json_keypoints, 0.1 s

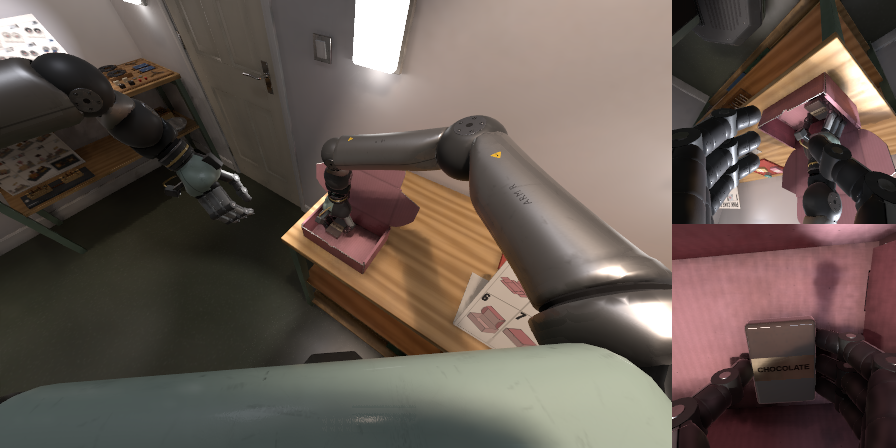R 589 -41 853, 0 0 -100, 64 76 0, 49, tips 0 -34 144, 23 33 147, 0 33 147, -23 33 147. L 496 196 1091, -7 -50 -86, 100 1 -9, 39, tips 0 30 145, 23 -28 147, 0 -28 146, -23 -28 146. Base. Head -4 54. Camera 129 -4 1501, 58 -4 -81, -7 -100 0
{"right": {"points": [589.5, -41.4, 972.6, 566.8, -68.0, 852.6, 611.6, -14.9, 852.5], "thumb": [0.0, -34.3, 144.5], "index": [23.0, 32.9, 146.6], "middle": [0.0, 32.9, 146.6], "ring": [-23.0, 32.7, 146.5]}, "left": {"points": [504.1, 255.6, 1194.2, 525.2, 195.9, 1088.1, 466.0, 195.5, 1093.2], "thumb": [0.0, 29.6, 144.7], "index": [23.0, -27.7, 146.7], "middle": [0.0, -27.6, 146.2], "ring": [-23.0, -27.8, 146.5]}, "base": [0.0, 0.0, 0.000], "head": [-0.068, 0.941]}

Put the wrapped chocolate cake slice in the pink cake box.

{"right": {"points": [589.4, -41.6, 966.4, 572.0, -62.4, 846.3, 607.2, -20.6, 846.4], "thumb": [0.0, -22.8, 142.0], "index": [23.0, 27.7, 145.6], "middle": [0.0, 26.9, 145.6], "ring": [-23.0, 27.2, 145.7]}, "left": {"points": [504.0, 256.5, 1194.1, 525.2, 196.8, 1087.9, 465.8, 196.3, 1093.0], "thumb": [0.0, 29.7, 144.6], "index": [23.0, -27.8, 146.6], "middle": [0.0, -27.7, 146.2], "ring": [-23.0, -27.9, 146.4]}}
